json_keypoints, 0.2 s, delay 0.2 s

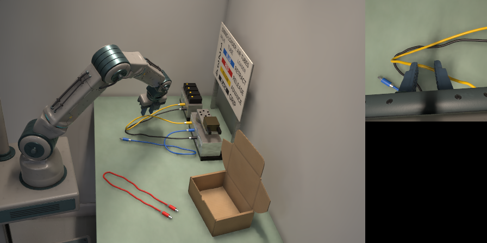R 513 228 962, -8 41 -91, 98 19 0, 28. Base. Camera 66 -1159 1913, 34 76 -56, 93 -34 10
{"arm": {"points": [522.2, 178.7, 1070.8, 489.7, 223.9, 961.9, 536.5, 232.8, 962.0]}, "base": [0.0, 0.0, 0.000]}

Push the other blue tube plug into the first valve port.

{"arm": {"points": [497.4, 156.4, 1065.4, 445.8, 185.5, 958.3, 483.7, 214.3, 958.5]}, "base": [-0.1, 0.0, 0.000]}
